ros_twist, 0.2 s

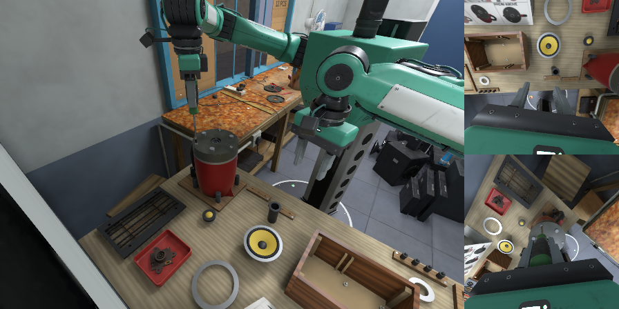R 674 -14 368, 0 -1 -100, -27 -96 1, 29. L 506 284 297, 0 0 -100, 20 -98 0, 50. Base. Camera 837 516 602, -39 -69 -61, -88 46 4

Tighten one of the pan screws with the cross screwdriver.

right_twist: {linear: {x: 0.002, y: 0.004, z: 0.001}, angular: {x: 0.03, y: 0.02, z: 1.89}}
right_gripper: {position: 0.000}
left_twist: {linear: {x: 0.000, y: 0.000, z: 0.000}, angular: {x: 0.00, y: 0.00, z: 0.00}}
left_gripper: {position: 0.050}
cmd_vel: {linear: {x: 0.000, y: 0.000}, angular: {z: 0.00}}
